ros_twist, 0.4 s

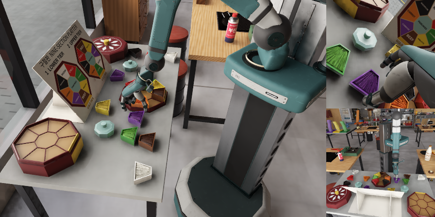R 379 -323 73, -7 17 -98, 60 -78 -18, 51, tips 16 2 125, 15 92 126, 6 44 74. Base. Camera 851 331 793, -52 -54 -67, -74 67 3

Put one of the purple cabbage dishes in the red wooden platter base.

twist: {linear: {x: -0.001, y: 0.000, z: -0.005}, angular: {x: 0.01, y: 0.00, z: 0.01}}
gripper: {position: 0.052}
thumb: {thumb_x: 0.000, thumb_y: 0.000, thumb_z: 0.000}
index: {index_x: 0.000, index_y: 0.000, index_z: 0.000}
middle: {middle_x: 0.000, middle_y: 0.000, middle_z: 0.000}
cmd_vel: {linear: {x: 0.000, y: 0.000}, angular: {z: 0.000}}
